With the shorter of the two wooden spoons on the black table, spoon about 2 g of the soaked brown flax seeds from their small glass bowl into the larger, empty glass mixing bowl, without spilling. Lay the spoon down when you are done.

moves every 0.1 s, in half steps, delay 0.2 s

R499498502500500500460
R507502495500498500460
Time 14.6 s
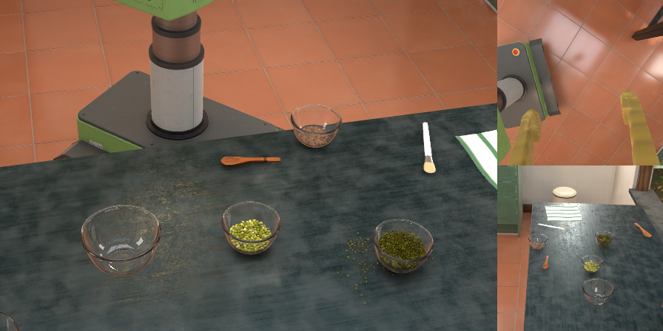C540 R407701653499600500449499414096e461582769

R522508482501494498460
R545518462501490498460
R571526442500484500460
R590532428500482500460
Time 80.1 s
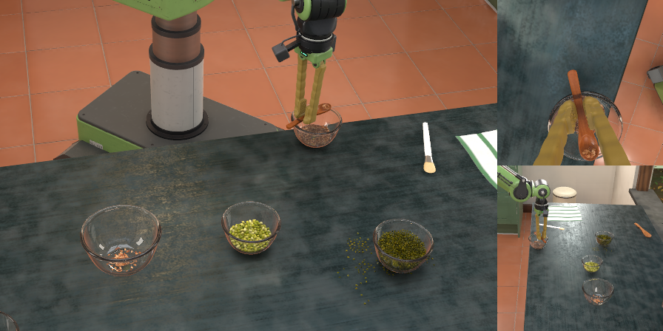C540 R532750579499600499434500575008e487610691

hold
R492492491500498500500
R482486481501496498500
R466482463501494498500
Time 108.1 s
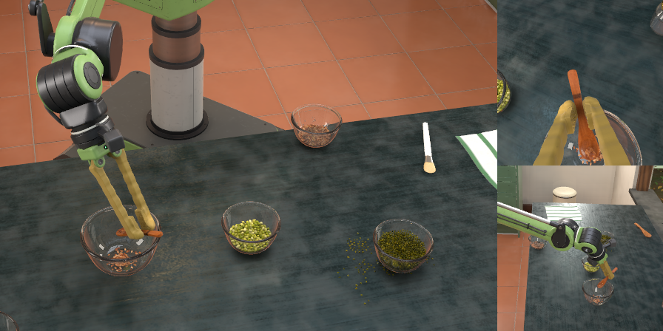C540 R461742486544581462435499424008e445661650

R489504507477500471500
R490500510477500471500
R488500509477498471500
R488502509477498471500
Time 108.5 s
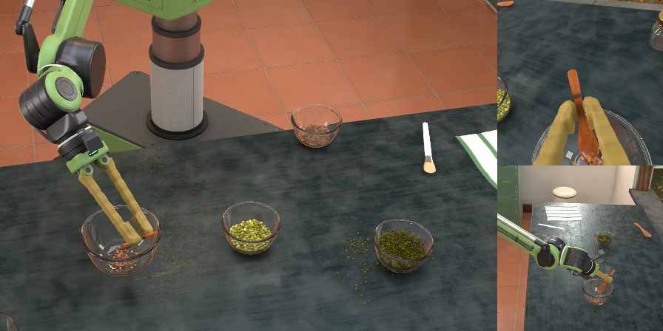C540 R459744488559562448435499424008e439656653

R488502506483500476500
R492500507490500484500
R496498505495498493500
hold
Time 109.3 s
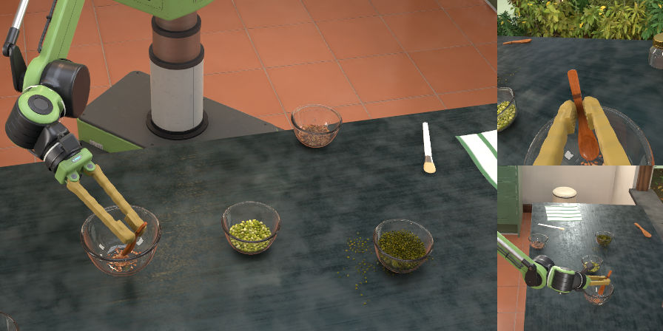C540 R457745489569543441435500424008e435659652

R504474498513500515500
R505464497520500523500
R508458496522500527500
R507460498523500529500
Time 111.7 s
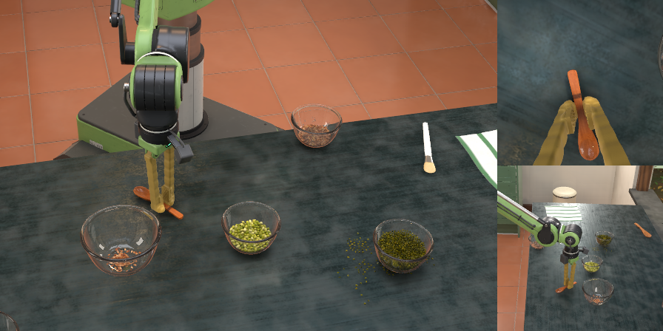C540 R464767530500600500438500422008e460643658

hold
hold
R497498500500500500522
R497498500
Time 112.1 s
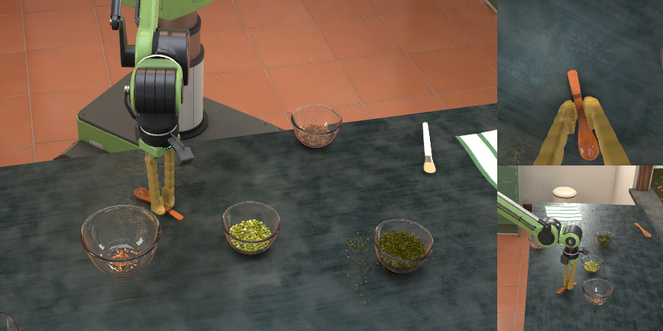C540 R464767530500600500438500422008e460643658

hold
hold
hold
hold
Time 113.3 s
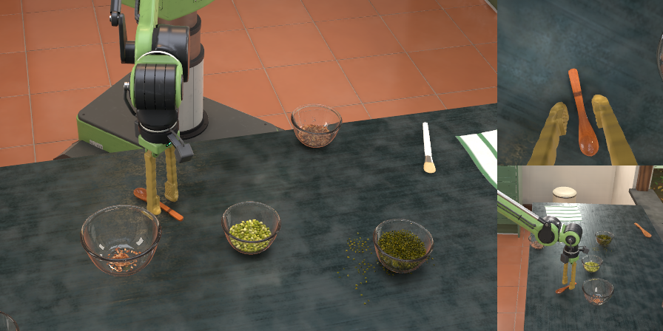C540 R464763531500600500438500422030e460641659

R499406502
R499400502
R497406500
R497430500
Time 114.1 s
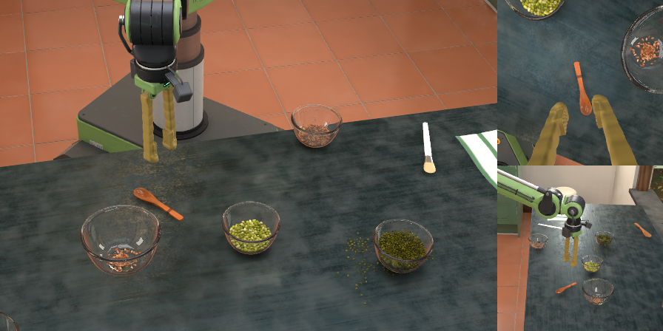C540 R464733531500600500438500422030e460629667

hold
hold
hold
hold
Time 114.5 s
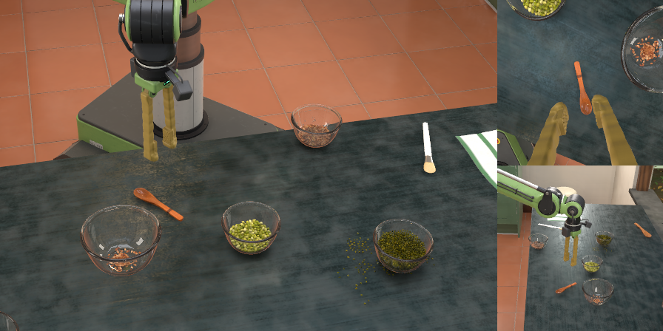C540 R464733531500600500438500422030e460629667

hold
hold
hold
hold
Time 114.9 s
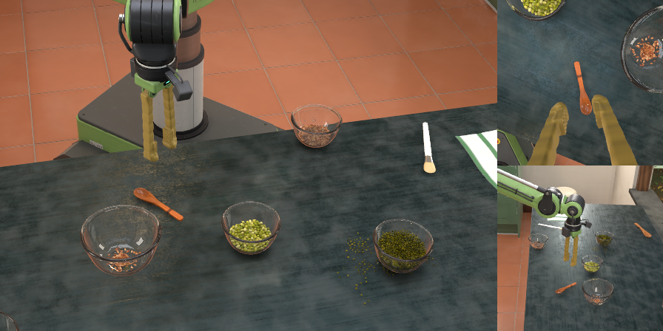C540 R464733531500600500438500422030e460629667

hold
hold
hold
hold
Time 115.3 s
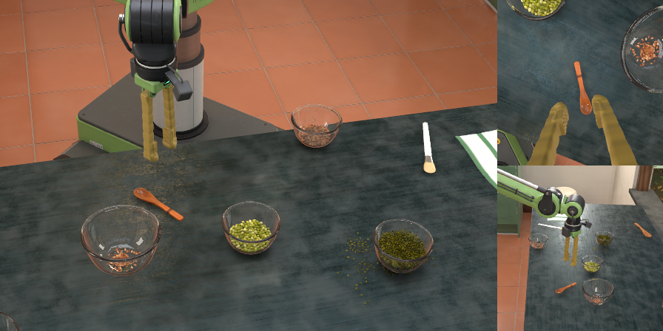C540 R464733531500600500438500422030e460629667

hold
hold
hold
hold
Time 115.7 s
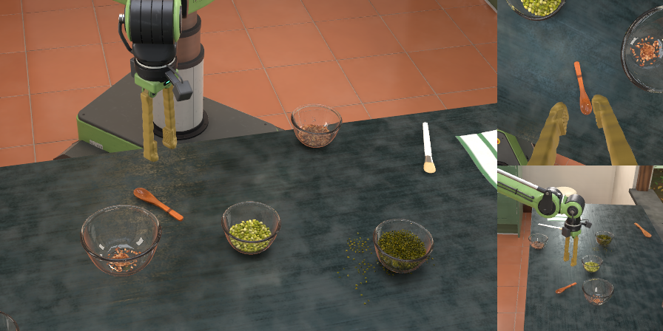C540 R464733531500600500438500422030e460629667

done
